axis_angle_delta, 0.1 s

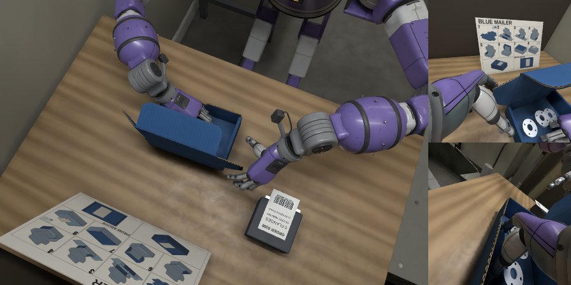R 459 -163 823, 0 2 -100, 3 100 2, 96, tips 15 -12 123, 24 105 125, 6 106 125, -10 40 66. L 569 32 967, -19 -57 -80, -98 4 21, 89, tips 15 6 125, 21 -99 126, 4 -99 126, -13 -100 122. Base. Camera 784 54 1792, -27 -12 -96, -38 92 -1

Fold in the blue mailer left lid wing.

right position: 0.0 0.0 -0.4; gripper: 9.6; thumb: 0.0 0.1 0.0; index: 0.0 0.1 0.0; middle: 0.0 0.0 0.0; ring: 0.0 0.0 0.0
left position: 0.0 0.0 0.0; gripper: 8.9; thumb: 0.0 0.0 0.0; index: 0.0 0.0 0.0; middle: 0.0 0.1 0.0; ring: 0.0 0.0 0.0
base: 0.0 0.0 0.0
